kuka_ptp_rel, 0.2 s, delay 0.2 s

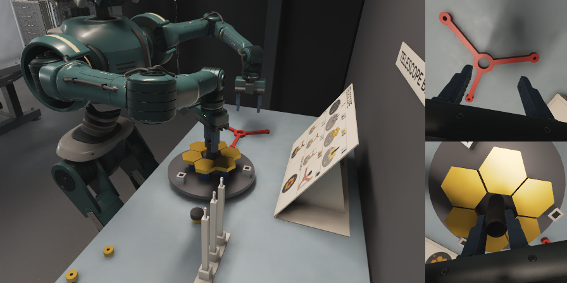R joints 94 18 -101 110 -90 80 40, 363 -13 917, 1 -1 -100, -79 62 -1, 27. L joints 102 69 -112 115 -90 78 -35, 398 319 910, 0 0 -100, 98 18 -1, 69. Torso joints 386. Base. Camera 622 -753 1382, -28 82 -50, 94 33 1

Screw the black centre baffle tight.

R: PTP_REL {A1 -0.71, A2 -0.24, A3 -0.29, A4 -0.47, A5 -0.49, A6 -0.05, A7 23.21}
R: GRIP(0.1)
L: PTP_REL {A1 -0.62, A2 -0.14, A3 -0.32, A4 -0.20, A5 -0.50, A6 -0.76, A7 0.02}
SET_torso({t1 5.2})
